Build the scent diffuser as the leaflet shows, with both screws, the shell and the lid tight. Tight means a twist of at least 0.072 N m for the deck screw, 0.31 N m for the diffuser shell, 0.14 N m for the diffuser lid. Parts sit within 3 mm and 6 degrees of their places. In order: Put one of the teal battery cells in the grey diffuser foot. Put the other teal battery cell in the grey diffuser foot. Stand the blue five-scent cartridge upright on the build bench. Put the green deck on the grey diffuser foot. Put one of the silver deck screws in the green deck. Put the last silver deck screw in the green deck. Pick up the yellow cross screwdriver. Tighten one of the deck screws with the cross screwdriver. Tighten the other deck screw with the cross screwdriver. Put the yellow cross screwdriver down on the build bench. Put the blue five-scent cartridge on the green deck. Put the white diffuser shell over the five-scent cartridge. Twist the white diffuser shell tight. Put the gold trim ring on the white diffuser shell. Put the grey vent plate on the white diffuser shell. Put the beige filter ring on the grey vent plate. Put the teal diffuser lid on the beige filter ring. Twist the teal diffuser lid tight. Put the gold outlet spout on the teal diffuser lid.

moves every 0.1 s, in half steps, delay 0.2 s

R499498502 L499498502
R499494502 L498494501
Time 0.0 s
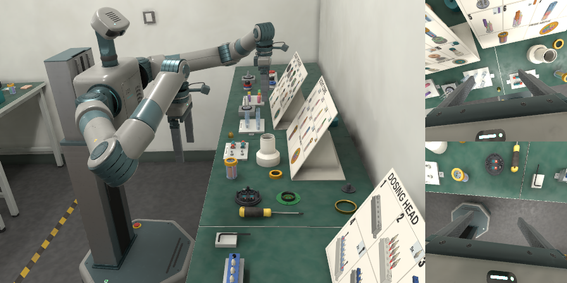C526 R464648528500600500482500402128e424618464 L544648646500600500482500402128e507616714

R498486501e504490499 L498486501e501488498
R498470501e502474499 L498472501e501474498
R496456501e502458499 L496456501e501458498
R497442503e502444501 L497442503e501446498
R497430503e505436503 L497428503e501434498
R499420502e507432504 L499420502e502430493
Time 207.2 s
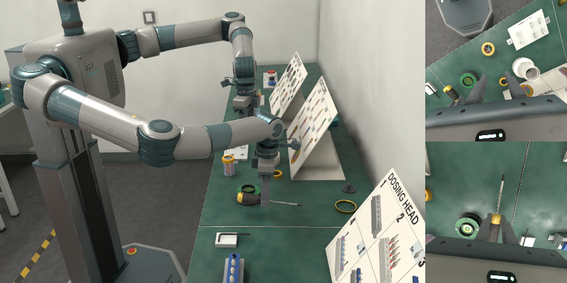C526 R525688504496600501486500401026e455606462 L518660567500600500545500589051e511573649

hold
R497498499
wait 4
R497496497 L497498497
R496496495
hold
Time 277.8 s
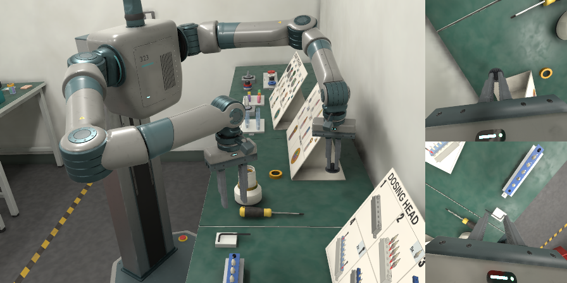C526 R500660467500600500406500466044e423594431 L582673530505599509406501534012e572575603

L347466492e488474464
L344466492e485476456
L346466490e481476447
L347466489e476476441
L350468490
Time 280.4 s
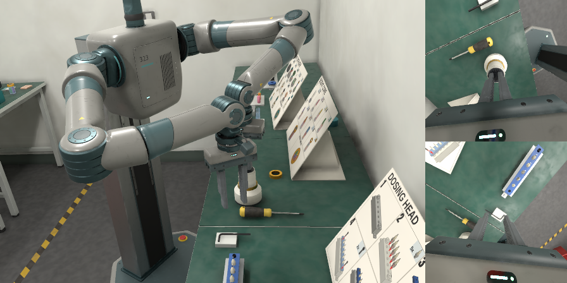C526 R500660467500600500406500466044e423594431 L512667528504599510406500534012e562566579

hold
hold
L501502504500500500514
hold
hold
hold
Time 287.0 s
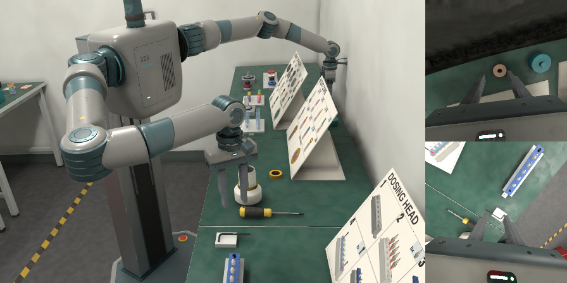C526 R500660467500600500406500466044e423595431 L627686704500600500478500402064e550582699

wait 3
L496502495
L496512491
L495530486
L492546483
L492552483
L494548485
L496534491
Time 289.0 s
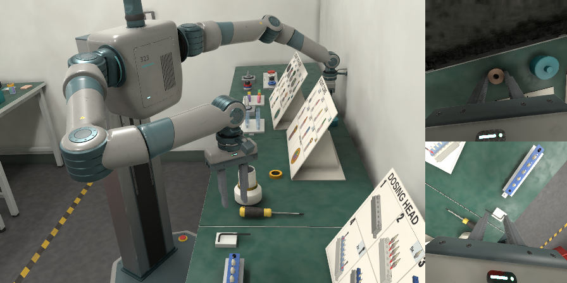C526 R500660467500600500406500466044e423595431 L627697700500600500478500402045e553587695

L497482500
L497464500
L496444498
L496428498
L493424498
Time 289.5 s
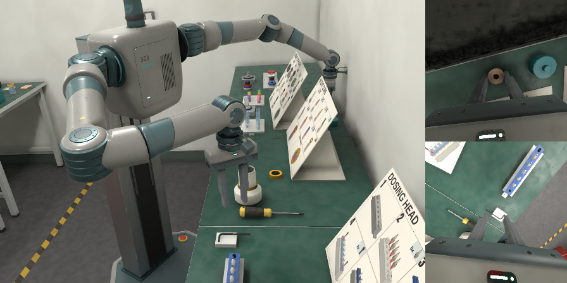C526 R500660467500600500406500466044e423595431 L627694700500600500478500402045e552586696

L494440499
L496460498
hold
hold
hold
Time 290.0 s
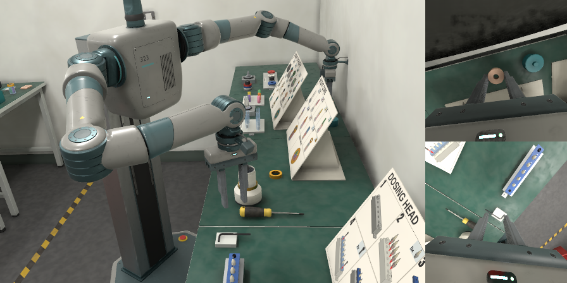C526 R500659467500600500406500466044e423595431 L626683700500600500478500402045e548582702

hold
L493488498
L490476490
L480452477
L471428462
L461406447500502500500
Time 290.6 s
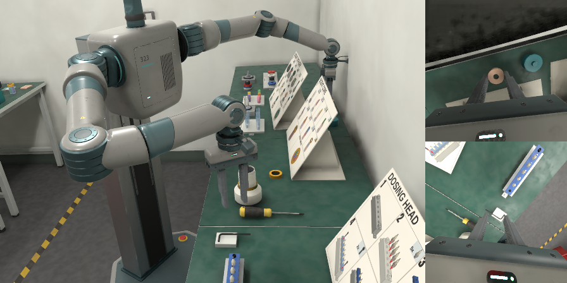C526 R500660467500600500406500466044e423595431 L626682699500600500478500402045e547581703

L452390436500504500500
L446382428
L444376422500504500500
L446374421
L447370419500504503500
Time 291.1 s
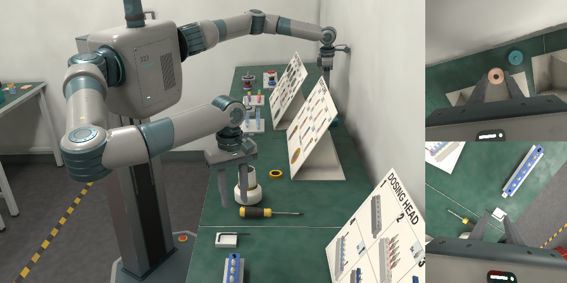C526 R500659467500600500406500466044e423595431 L619664689500600500477500403045e538580712

L446372421500504503500
L439378418500504503500
L435390413500504503500
L432406406500504503500
L427430395500504503500
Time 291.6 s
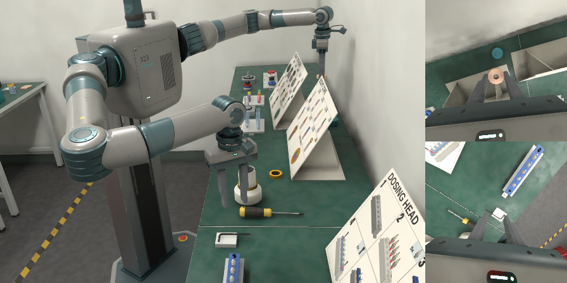C526 R500660467500600500406500466044e423595431 L609639673501600500474500403045e534580715

L421456387500506503500
L417482385500506503500
L416502383500506503500
L416516381498506501500
L415526379497506502500
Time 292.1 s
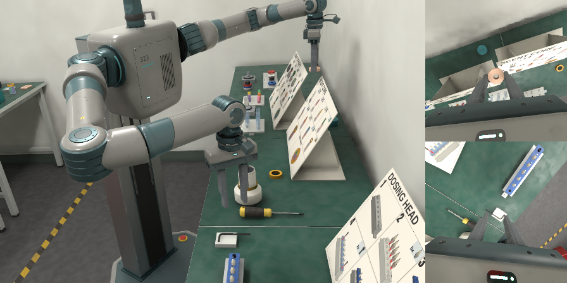C526 R500660467500600500406500466044e423595431 L595626653501600501472501404045e537578712

L411530374497506502500e544476455
L409532371498506504500e554470445
L408532369500506503500e561466435
L406534371500506503500
L406534371498506501500
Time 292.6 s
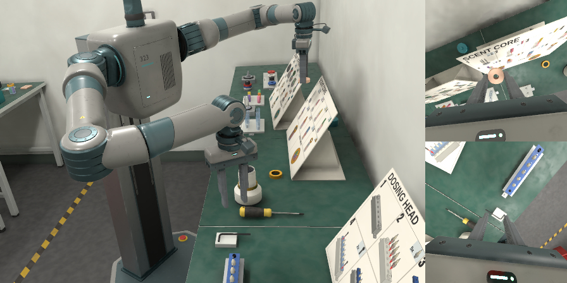C526 R500659467500600500406500466044e423594431 L579631629501600501468501405045e544574706

L406534371497506502500
L409536371497506502500
L409536371498506504500e576474368
L410536373498506504500e572474356
L410534375500506503500
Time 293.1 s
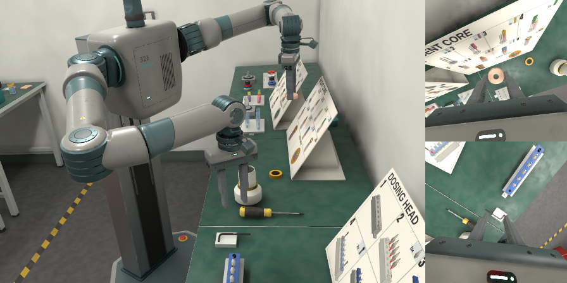C526 R500660467500600500406500466044e423595431 L562638604501600501465501406045e558568688

L411532374500506503500
L411530374498506501500
L413530373498506501500e540498326
L414532377498506501500e529502324
L414534377498506501500e519508324
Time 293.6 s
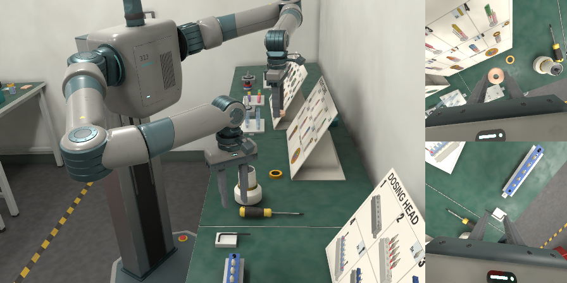C526 R500660467500600500406500466044e423594431 L546644579501600501461501408045e571564658

L414534377498506501500e507512325
L411534377498506501500
L412532379498506501500
L412530379498506501500
L416530381
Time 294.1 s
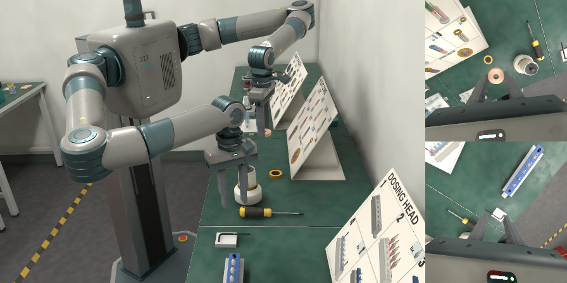C526 R500660467500600500406500466044e423595431 L529651554500600501457501410045e574565622

L429526398497504500500
L445522419497504500500e470518403
L465514449
L478508474
hold
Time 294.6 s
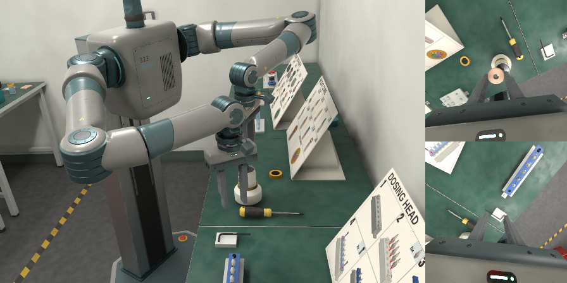C526 R500660467500600500406500466044e423595431 L514657531500600501454501411045e568570593

hold
hold
hold
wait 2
L501500504
L502500506
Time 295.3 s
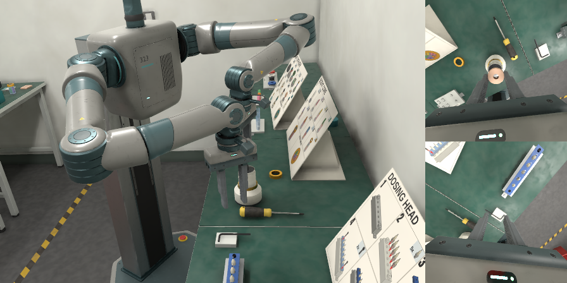C526 R500660467500600500406500466044e423595431 L511658528500600500454500411045e567570588

hold
hold
hold
L500504503
L500512503
L501526502
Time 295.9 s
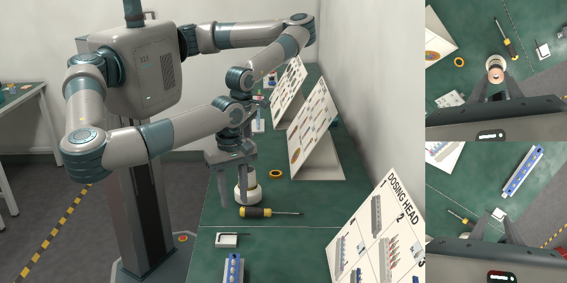C526 R500660467500600500406500466044e423595431 L512658528500600500454500411045e567570589

L503536500
L503540500498500501500
L501538502
L498532501
L498524501
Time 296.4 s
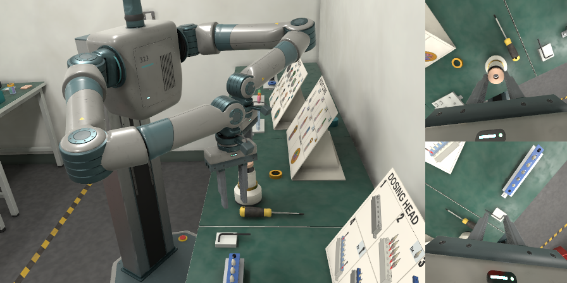C526 R500660467500600500406500466044e423595431 L512665528500600500454500411045e567574588

L498516501
hold
hold
hold
L500502503500500500515
